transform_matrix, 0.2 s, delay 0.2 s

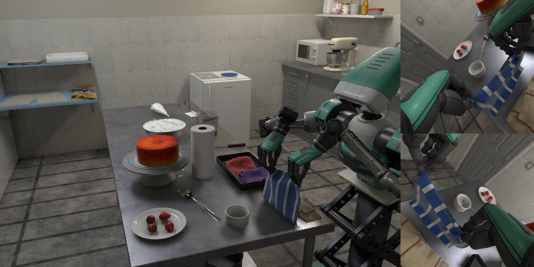R 479 -58 999, 1 0 -100, 93 36 1, 0, tips 14 37 125, 20 49 125, 4 50 125, -13 47 122, -27 49 109. L 479 112 1029, 2 0 -100, -93 35 -2, 0, tips 15 -37 125, 21 -49 125, 3 -47 126, -12 -47 122, -28 -49 109. Base. Camera 1156 1021 1594, -32 -89 -34, -94 34 -1
right matrix: -0.359 0.933 0.014 0.479 0.933 0.359 0.000 -0.058 -0.005 0.013 -1.000 0.999; gripper: 0.000; thumb: 0.014 0.037 0.125; index: 0.020 0.049 0.125; middle: 0.004 0.050 0.125; ring: -0.013 0.047 0.122; little: -0.027 0.049 0.109
left matrix: -0.355 -0.935 0.018 0.479 -0.935 0.355 -0.004 0.112 -0.003 -0.018 -1.000 1.029; gripper: 0.000; thumb: 0.015 -0.037 0.125; index: 0.021 -0.049 0.125; middle: 0.003 -0.047 0.126; ring: -0.012 -0.047 0.122; little: -0.028 -0.049 0.109
base: 0.000 0.000 0.000

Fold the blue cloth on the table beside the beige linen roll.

right matrix: -0.360 0.933 0.014 0.499 0.933 0.360 0.000 -0.058 -0.005 0.013 -1.000 0.989; thumb: 0.017 0.057 0.117; index: 0.020 0.038 0.120; middle: 0.005 0.045 0.123; little: -0.028 0.050 0.109
left matrix: -0.355 -0.935 0.018 0.499 -0.935 0.355 -0.004 0.111 -0.002 -0.019 -1.000 1.019; thumb: 0.017 -0.056 0.118; index: 0.020 -0.039 0.121; middle: 0.005 -0.043 0.123; ring: -0.012 -0.048 0.122; little: -0.028 -0.050 0.109
